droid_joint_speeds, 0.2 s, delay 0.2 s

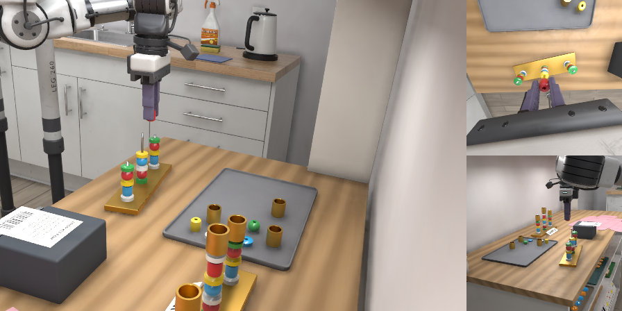R joints -76 98 78 132 77 93 99, 582 54 181, 1 1 -100, 39 -92 0, 20. Torso joints 638. Base. Camera 1141 -587 436, -45 81 -37, 85 52 9

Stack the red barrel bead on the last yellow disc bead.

[-0.03, 0.00, -0.03, 0.04, -0.03, 0.01, -0.02, 0.86, 0.000, 0.000, 0.000, 0.00]
